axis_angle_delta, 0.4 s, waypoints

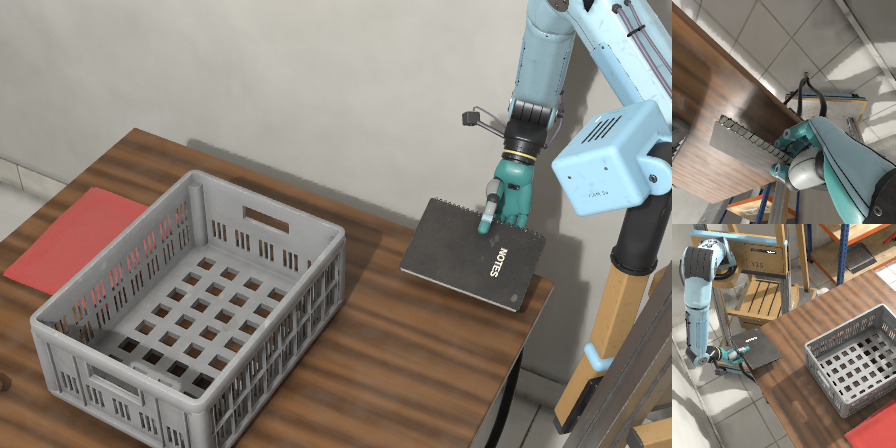R 570 153 809, -75 63 -18, 14 -11 -98, 7, tips 17 33 125, 29 54 124, 4 56 124, -13 57 121, -27 57 108. Camera -519 763 1935, 70 -22 -67, -29 -96 2

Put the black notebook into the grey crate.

position: -0.3 0.4 1.2; rotation: 0.40 0.55 -0.73 0.3; gripper: 0.0; thumb: 0.4 3.8 -1.9; index: -0.9 -1.8 -0.9; middle: 0.0 -0.8 -0.4; ring: 0.1 -0.5 -0.2; little: 0.0 0.1 0.0
